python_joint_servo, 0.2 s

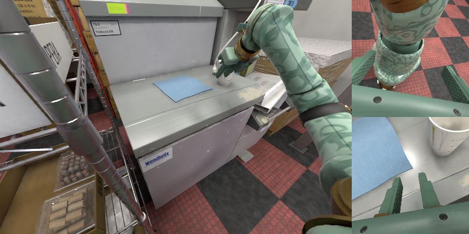R joints 81 66 -18 109 110 -132 -97, 603 -459 945, 60 -16 -79, -25 -97 0, 28. L joints 71 146 -75 136 -71 122 -172, 152 354 875, -38 -75 -53, -91 40 9, 110. Torso joints 87. Camera 270 -43 1124, 67 -39 -63, -51 -86 0
right.servo_j([1.413, 1.156, -0.312, 1.910, 1.915, -2.297, -1.694])
right.gripper.move(0.028)
left.servo_j([1.236, 2.543, -1.309, 2.376, -1.239, 2.127, -3.010])
left.gripper.move(0.110)
torso.move(0.087)

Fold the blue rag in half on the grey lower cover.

right.servo_j([1.377, 1.081, -0.308, 1.866, 1.771, -2.253, -1.730])
left.servo_j([1.236, 2.543, -1.309, 2.376, -1.239, 2.127, -3.011])
